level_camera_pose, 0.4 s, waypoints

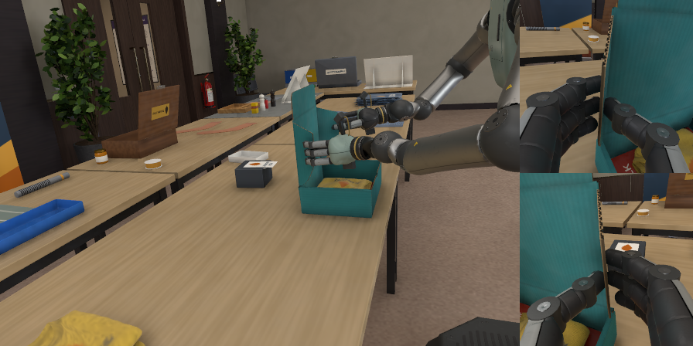R 243 276 1367, -99 14 -1, -1 1 100, 0, tips 0 -8 144, 23 6 147, 0 6 147, -23 15 143. L 121 276 1064, -68 15 71, 72 -1 69, 0, tips 0 4 144, 23 -10 147, 0 -10 147, -23 -15 143. Base. Camera 480, -3 30 96, 100 9 0
R561569592401514499499501600000t500500500i500500500m500500500r500500500 L530569516432515571572499569000t500500500i500500500m500500500r500500500 B500500500

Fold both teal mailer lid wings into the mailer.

R561569591401514499499500600000t500524486i500481491m500480490r500499500 L531569517431515571572500569000t500476485i500520491m500519491
